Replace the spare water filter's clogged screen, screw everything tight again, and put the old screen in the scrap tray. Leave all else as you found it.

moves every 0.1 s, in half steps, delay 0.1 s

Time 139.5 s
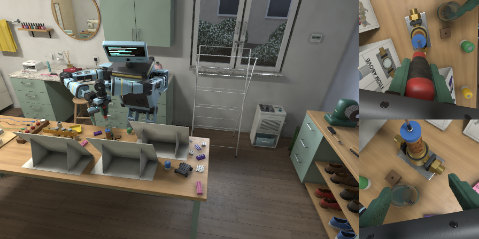C531 R355722608538582457425500434089e273661676 L372691587500600500549500587029e444650613

L500508502498390500500
L498508502498390500500
L498508498500388500500e500494500
L498508498500390500500
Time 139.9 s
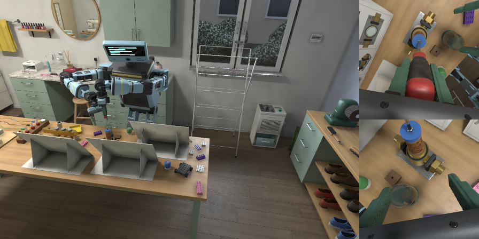C531 R355722608538582457425500434089e273661676 L372691588500600500471500596029e444649613

L497508496500390500500
L498508498498390500500
L498508498498390500500e500494502
L498508498498390500500
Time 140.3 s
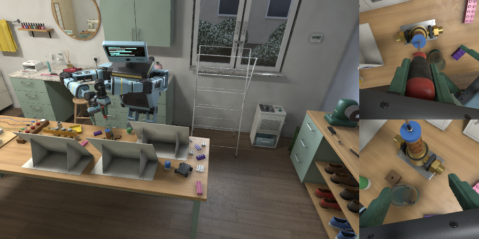C531 R355722608538582457425500434089e273661676 L372691588500600500411500545029e444648613

L497508495500390500500e498492502
L497508495500390500500
L500508498498388500500
L500508498498388500500e502492500
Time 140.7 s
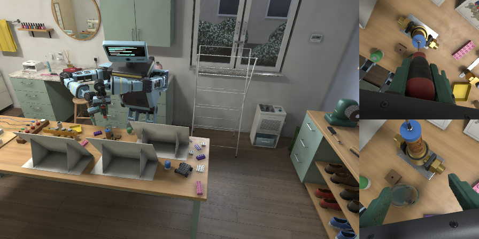C531 R355723608538582457425500434089e273661676 L372691588500600501406500467029e443646614

L501508494500390500500
L499508494500390498500
L499508494500392498500e499492504
L499508496498412498500
